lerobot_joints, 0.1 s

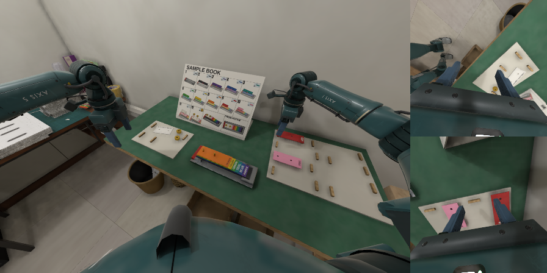R joints 74 56 -70 73 -100 94 -41, 528 -420 972, 0 0 -100, 82 -57 0, 66. L joints 94 43 -90 88 -87 92 -53, 515 224 1031, 0 0 -100, 99 -14 0, 80. Torso joints 432. Base. Camera 111 -13 1365, 72 -11 -68, -16 -99 0
{"right_j1.pos": 74.2, "right_j2.pos": 56.2, "right_j3.pos": -69.6, "right_j4.pos": 72.6, "right_j5.pos": -100.4, "right_j6.pos": 94.0, "right_j7.pos": -40.7, "right_grip.pos": 60, "left_j1.pos": 94.3, "left_j2.pos": 42.7, "left_j3.pos": -90.5, "left_j4.pos": 88.2, "left_j5.pos": -86.8, "left_j6.pos": 92.3, "left_j7.pos": -52.6, "left_grip.pos": 73, "t1.pos": 431.8, "forward.pos": 0.0, "left.pos": 0.0, "turn_left.pos": 0.0}

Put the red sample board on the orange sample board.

{"right_j1.pos": 75.4, "right_j2.pos": 55.9, "right_j3.pos": -69.5, "right_j4.pos": 63.1, "right_j5.pos": -101.1, "right_j6.pos": 93.5, "right_j7.pos": -49.8, "right_grip.pos": 60, "left_j1.pos": 94.3, "left_j2.pos": 42.7, "left_j3.pos": -90.5, "left_j4.pos": 88.2, "left_j5.pos": -86.8, "left_j6.pos": 92.3, "left_j7.pos": -52.7, "left_grip.pos": 73, "t1.pos": 431.8, "forward.pos": 0.0, "left.pos": 0.2, "turn_left.pos": 0.0}
